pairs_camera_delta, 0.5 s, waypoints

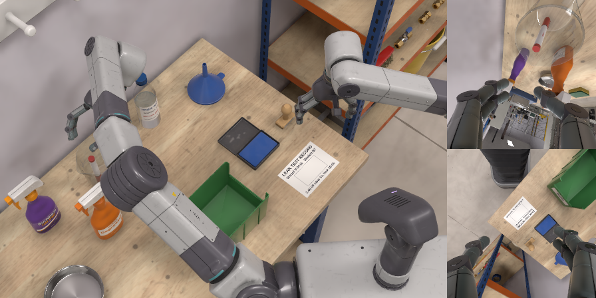R 244 -84 1588, -4 51 86, -100 5 -8, 105, tips 0 -62 146, 12 60 147, -12 60 147. L -345 -23 1621, -51 78 36, 84 54 3, 40, tips 0 29 146, 12 -28 147, -12 -28 147. Camera 2529, -2 -50 -87

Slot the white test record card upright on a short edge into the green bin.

R: position x=-16 y=+16 z=+51 rotation rx=-2.4 ry=-11.1 rz=+1.1 grip=-32 thumb thumb_x=+0 thumb_y=+13 thumb_z=+0 index index_x=+0 index_y=-22 index_z=+0 middle middle_x=+0 middle_y=-22 middle_z=+0 | L: position x=+0 y=+0 z=+0 grip=+1 thumb thumb_x=+0 thumb_y=+0 thumb_z=+0 index index_x=+0 index_y=+0 index_z=+0 middle middle_x=+0 middle_y=+0 middle_z=+0
